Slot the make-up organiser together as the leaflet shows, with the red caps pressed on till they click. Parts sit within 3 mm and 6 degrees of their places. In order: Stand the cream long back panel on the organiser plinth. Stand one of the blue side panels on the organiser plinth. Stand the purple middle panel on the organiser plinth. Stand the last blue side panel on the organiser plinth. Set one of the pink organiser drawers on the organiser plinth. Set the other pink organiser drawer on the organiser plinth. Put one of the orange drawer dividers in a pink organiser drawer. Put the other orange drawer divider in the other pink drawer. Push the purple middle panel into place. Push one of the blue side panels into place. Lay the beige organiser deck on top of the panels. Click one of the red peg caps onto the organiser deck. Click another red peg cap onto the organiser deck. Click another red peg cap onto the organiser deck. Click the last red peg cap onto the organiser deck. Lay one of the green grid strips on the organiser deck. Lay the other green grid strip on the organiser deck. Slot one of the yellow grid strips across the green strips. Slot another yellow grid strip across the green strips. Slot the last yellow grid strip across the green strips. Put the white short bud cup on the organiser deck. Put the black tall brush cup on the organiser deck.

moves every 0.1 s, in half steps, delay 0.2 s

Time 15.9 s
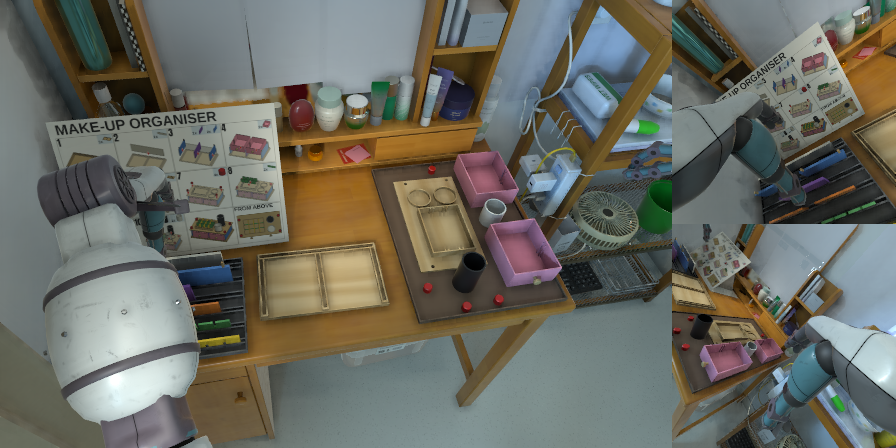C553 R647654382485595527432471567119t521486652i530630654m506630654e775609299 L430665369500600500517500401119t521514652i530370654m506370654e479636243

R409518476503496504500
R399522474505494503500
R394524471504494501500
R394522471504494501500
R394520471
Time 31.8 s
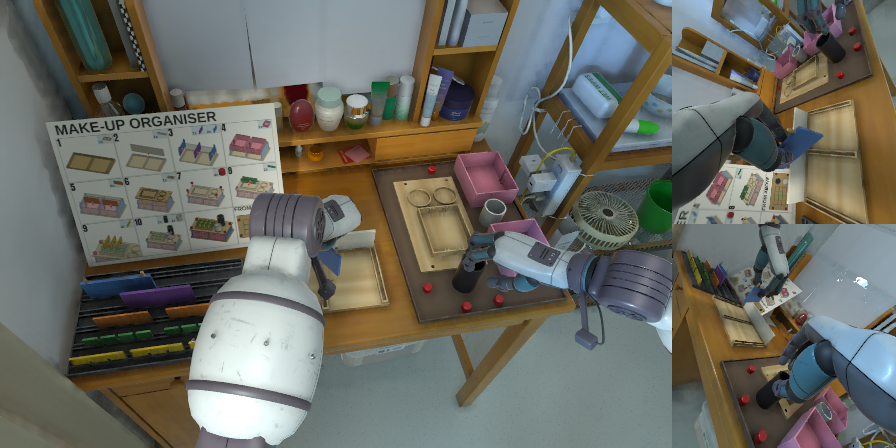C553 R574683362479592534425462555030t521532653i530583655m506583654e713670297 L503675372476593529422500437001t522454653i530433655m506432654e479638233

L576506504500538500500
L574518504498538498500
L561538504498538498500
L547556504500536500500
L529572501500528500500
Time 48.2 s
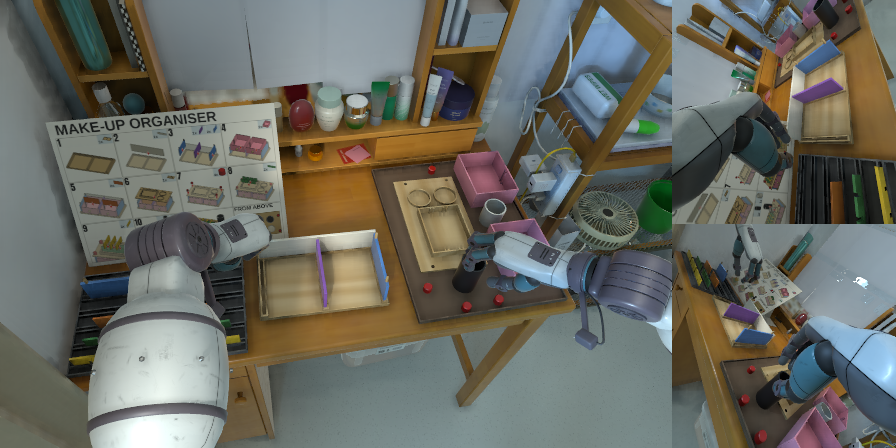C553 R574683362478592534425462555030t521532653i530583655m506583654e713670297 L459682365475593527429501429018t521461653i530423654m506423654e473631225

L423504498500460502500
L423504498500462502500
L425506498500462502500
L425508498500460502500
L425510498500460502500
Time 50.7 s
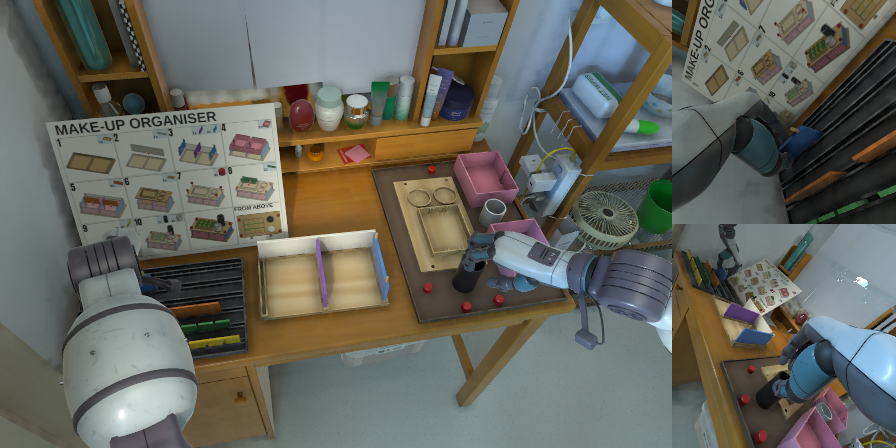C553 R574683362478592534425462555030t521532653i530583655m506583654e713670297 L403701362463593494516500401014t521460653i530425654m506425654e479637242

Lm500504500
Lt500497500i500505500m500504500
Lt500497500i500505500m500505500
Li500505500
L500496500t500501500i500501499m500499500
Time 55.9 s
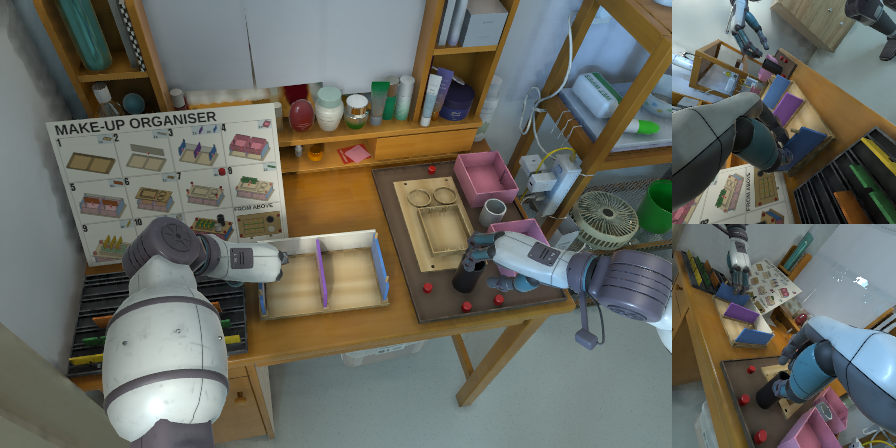C553 R574683362478592534425462555030t521532653i530583655m506583654e713670297 L471695365499590544401505488001t521455653i530433655m505433654e478636238

L499508504496500499500
L501508506494500501500
L500506502496500501500t500490497i499507498
hold
hold
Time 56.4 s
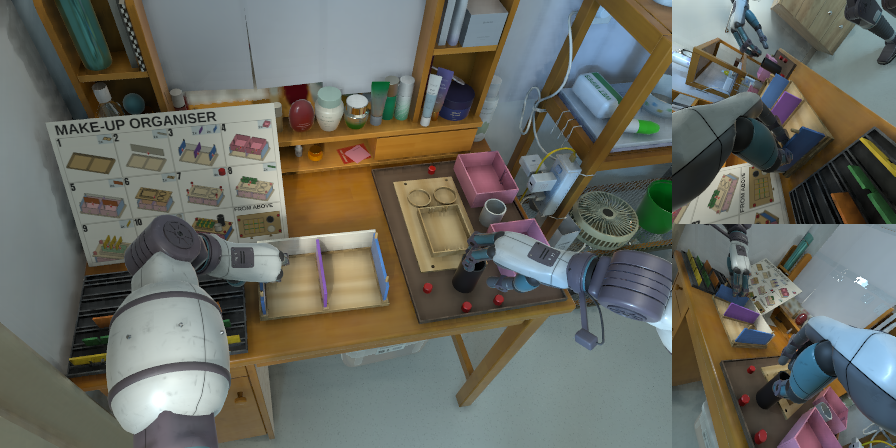C553 R574683363478592534425462555030t521532653i530583655m506583654e713670297 L471697365500592540401506487001t521455653i530433655m505433654e478636240

hold
hold
Re504496510
Re514484534
Re523472557
Re527462567
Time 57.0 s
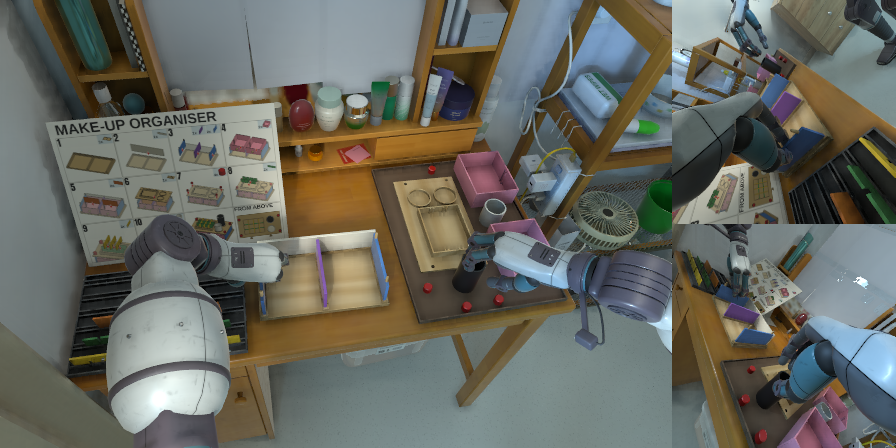C553 R574683362478592534425462555030t521532653i530583655m506583654e714669300 L471697365500592540401506487001t521455653i529433655m505433654e478636240

Re525460569
Re521458569
Re519458566
R500498502498500500500e515456565
Re513456565
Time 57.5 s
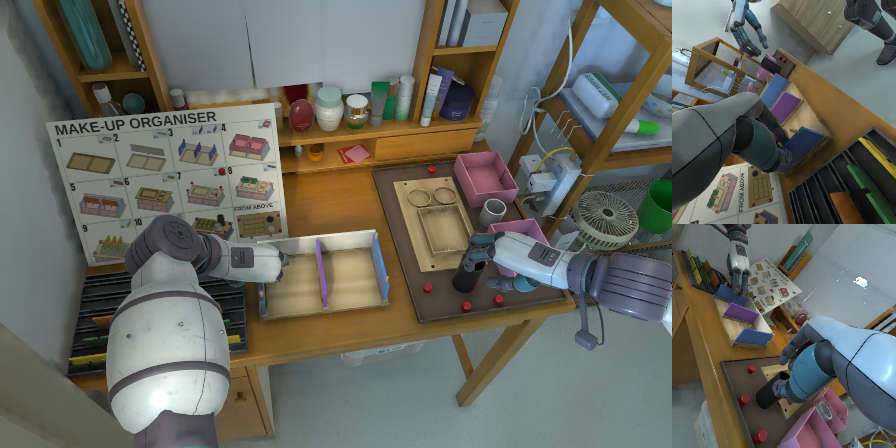C553 R574683362479592534426462555030t521532653i530583655m506583654e719661314 L471697365500592540401506487001t520455653i529433655m505433654e478636240

Re510454563
Re508454560
Re503454558
Re501454557
Re499452555
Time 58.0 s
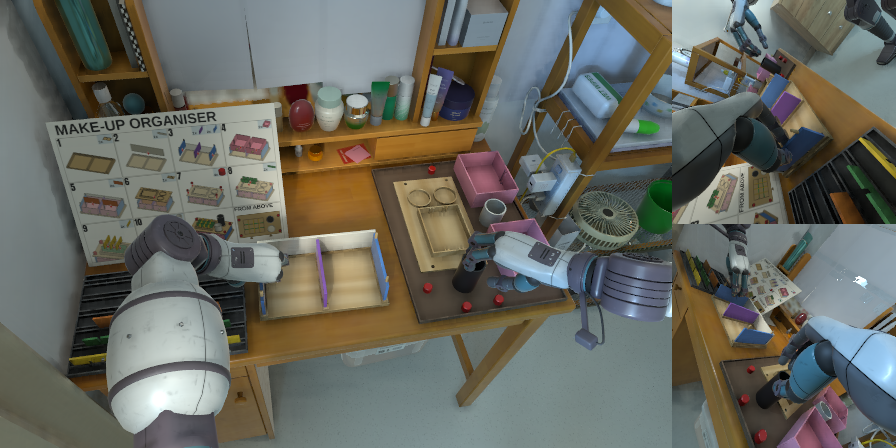C553 R574682363478591534426462555030t521532653i530583655m506583654e722650330 L471697365500592540401506487001t520455653i529433655m505433654e478636240

Re496452553
R500502500e494452552
Re494454550
Re492452548
Re491458542
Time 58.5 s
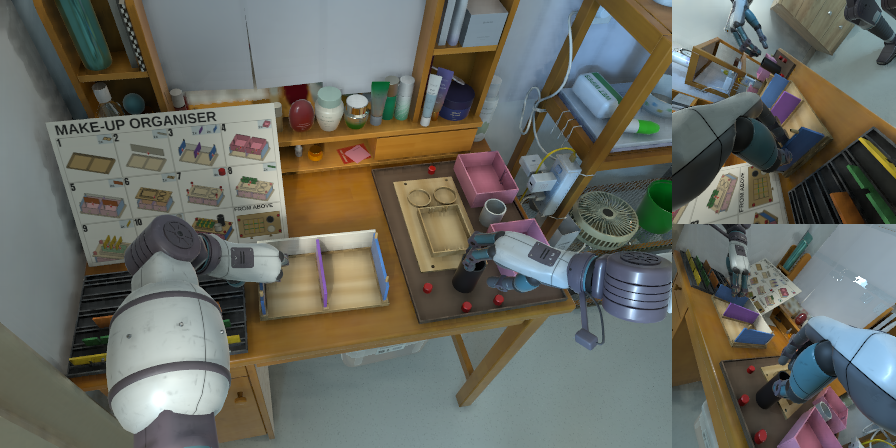C553 R574683363478591534426462555030t521532653i530583655m506583654e722637344 L471697365500592540401506487001t520455653i529433655m505433654e478636240

hold
hold
hold
hold
hold
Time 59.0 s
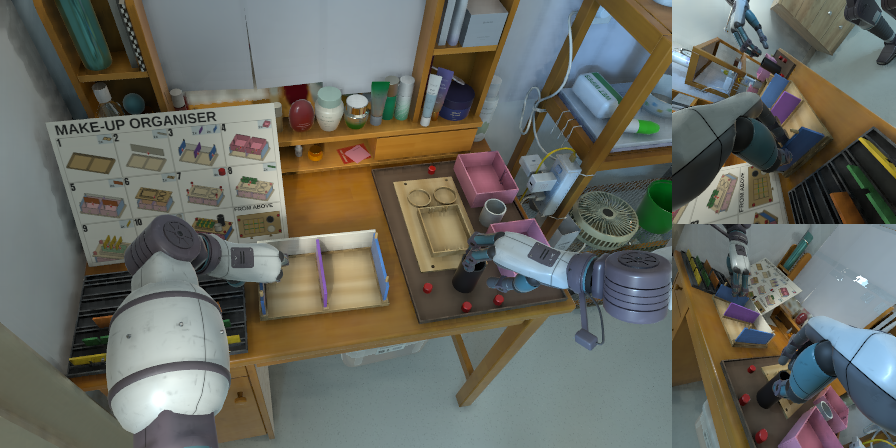C553 R574683362478592534426462555030t521532653i530583655m506583654e720630352 L471697365500592540401506487001t520455653i529433655m505433654e478636240

R511502504498506500500t500503500i500498500m500498500 L498500502t501493498i500505498m501502499
R522506509496514501500t500506500i500495500m500496500 L498498500t500498500i500501500m500501500
R534512511494522501500t500506500i500495500m500495500 Lt500501500i500499500m500499500
R545518513494528501500t500503499i500498499m500499500 L498498500
R549520516494534501500t501510497i500493498m500497499e515514479 L498498500t500501500i500499500m500499500
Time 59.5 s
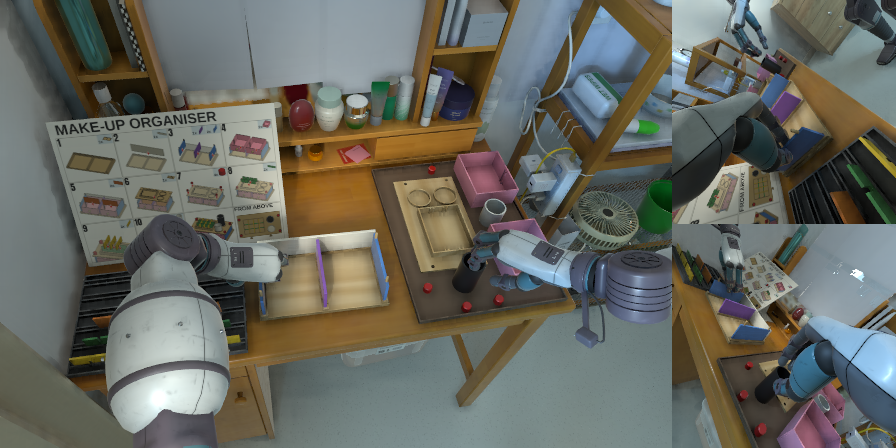C553 R577683364480592533430463561023t522536653i530580655m506580654e721630351 L471697365500592540401506487003t520456653i529432655m506432654e478636240

R551520516492536501500t500501500i500499500m499500500e511512482 L498492500i500499500m500499500
R551520516492536501500t500506499i500496500m500498500 L500478500t500503500i500497500m500496500
R551520516494534501500t500509498i500494499m500497499 L498464498500498498500t500506500i500492500m500493500
R552520518494534501500t499497501i500502501m500499501 L488462488499488496500t501505500
R552522518494534503500i500504501 L478470477497478492500t501502500i500495499
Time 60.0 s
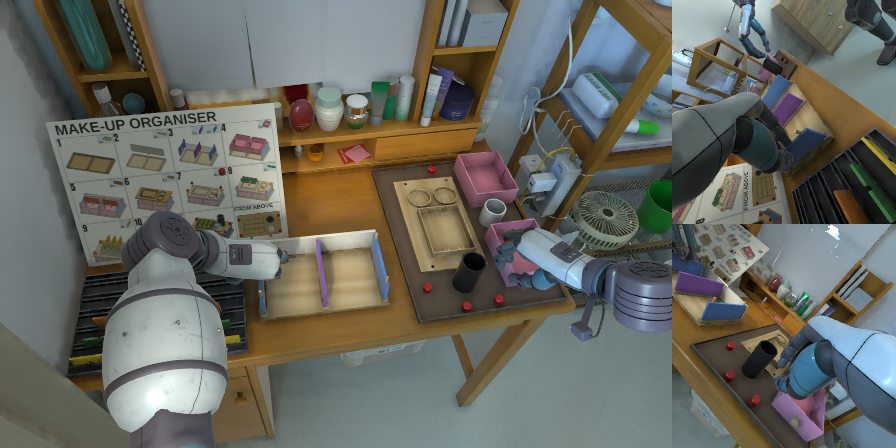C553 R591689368488594531453467582013t522543652i530575654m506577654e726634345 L470694365500592540401506487008t520458653i529430655m505429654e478635240

R547522515496532503500m500501501e507512483 L473482470496472488500t501499500
R538520512496530503500e502512488 L469484473496468486500
R526518510498522500500 L469490473498466486500
R515516506498514500500 L471488472500466486500
R508510501 L471490470500466486500
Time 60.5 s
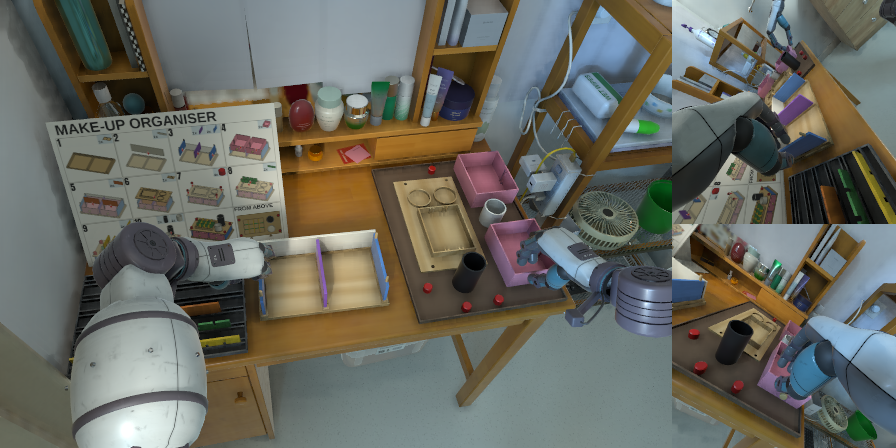C553 R603694372493595529478470593017t521539653i530577655m506577655e729637340 L464687359499593537408513464016t521461653i529424654m505424654e475633231

L469488471500466486500e495490446
R500500500 L471492470500466486500e495488444
L471492470502466488500
L471494470504466487500
L469490471504466487500
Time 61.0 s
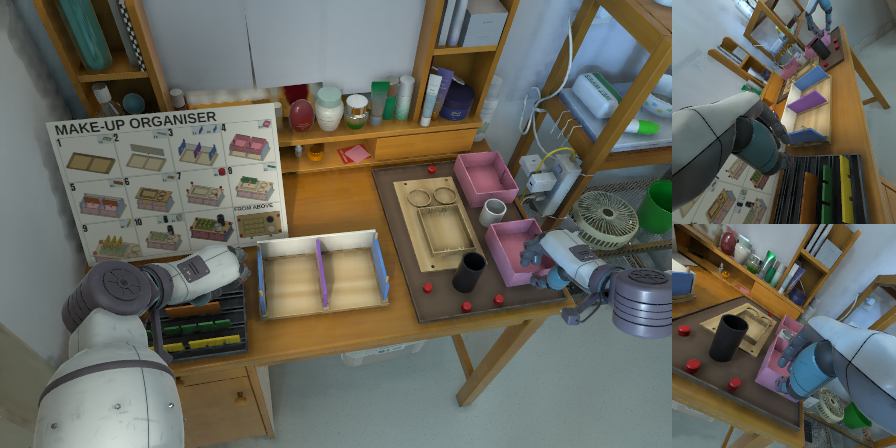C553 R605696372494596529482471594018t521539653i530577655m506577655e729638338 L456685351499594535426523437016t521460653i529424654m505424654e474631217

L471492470504466487500
L471492470506466487500
L473494472506470489500
L478494475507472491500
L483496481505478493500
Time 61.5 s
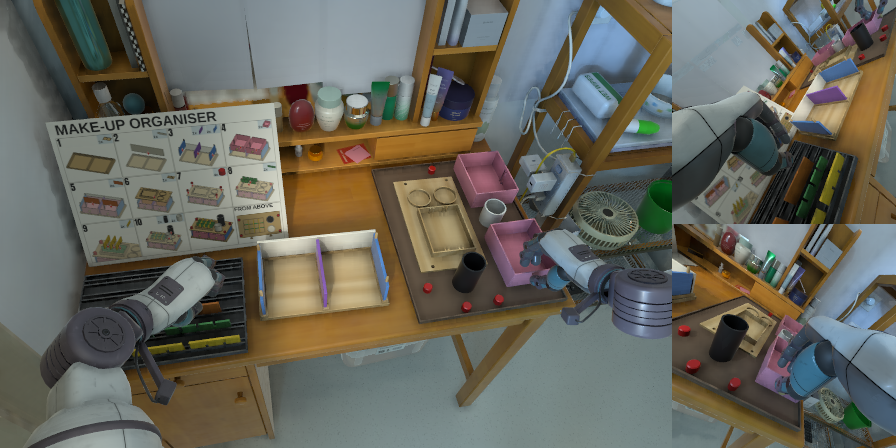C553 R605696372494596529482471594018t521539653i530577655m506577655e729638338 L448682344499592538452533419016t521460653i529424654m505424654e475629202

L488498488503486495500
L493500495
hold
hold
R498504511
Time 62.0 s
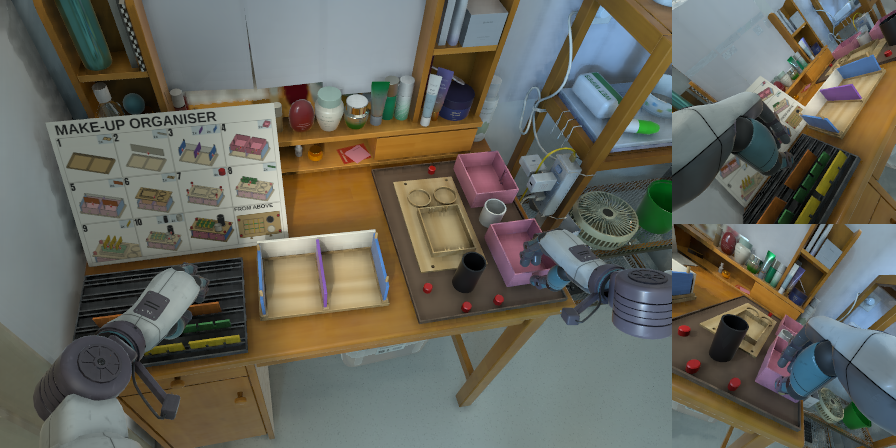C553 R605696372494596529482471594018t521539653i530577655m506577655e729638338 L445681340498591541466538414016t521460653i529424654m505424654e476628194

R497510521
R498522523
R499530518
R500528510
R498520502500500500500t501501500i500498500m500498500e494502501
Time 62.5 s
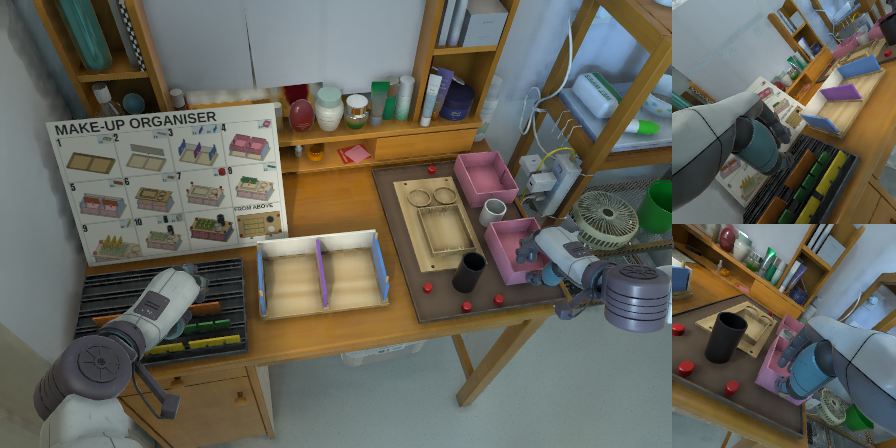C553 R604699376494596529482471594018t521539653i530577655m506577655e728639339 L445681340498591541465537414016t521460653i529424654m505424654e476628194

R500514498i500495500m500495500
R500506500t500501500i500494500m500495500
R500504500i500494500m500494500
Ri500494500m500494500
Ri500494500m500494500
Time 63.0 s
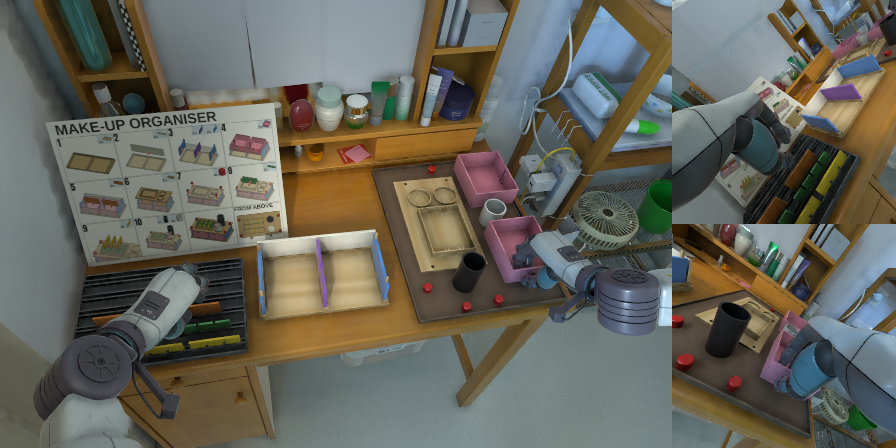C553 R604703377494596529482471594013t521539654i530572655m506572655e727639338 L445681340498591541465537414016t521460653i529424654m505424654e476628194

Rt500502500i500497500m500499500
Rt501507498i500498498m500500499
Rt501513497i500495497m500499498
Rt502517494i500492496m500496497
R500496500i500492497
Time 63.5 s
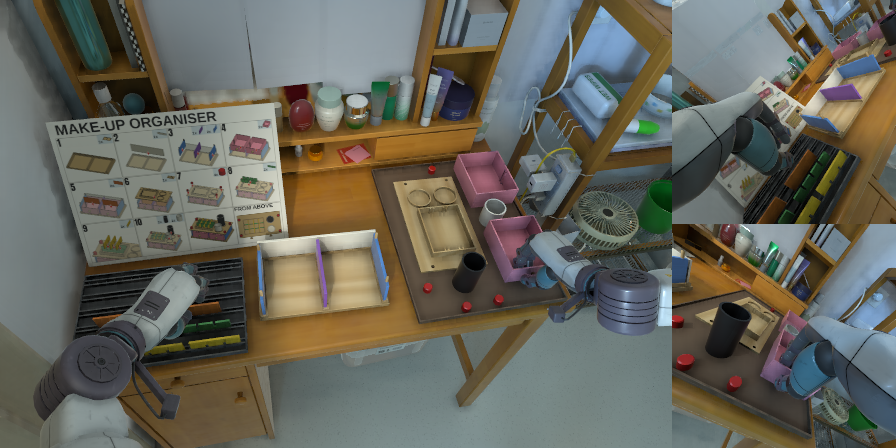C553 R604703377494596529482471594004t522542653i530566654m506567654e727639338 L445681340498591541465537414016t521460653i529424654m505424654e476628194

R500480500t501513496i499490497m500496499
R498458500i499490496
R488434498e493488517
R475420494t501513496i500489496m501494498e478492526
R452418490500502498500e452506528
